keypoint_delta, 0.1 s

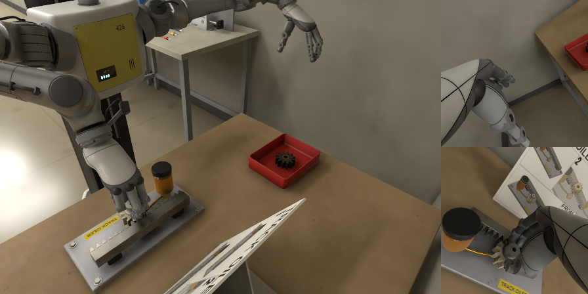R -184 466 409, -3 100 0, 68 2 -73, 32, tips 15 26 134, 26 75 136, 7 75 135, -11 44 71. L 253 331 945, 0 100 0, -80 0 60, 104, tips 9 10 133, 25 -112 135, 7 -113 135, -11 -113 131. Base. Camera 542, 1 61 79, 100 -1 0

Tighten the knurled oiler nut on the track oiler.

R498499499489500488521499517t500500500m500500500r500500500 L500500500 B500500500
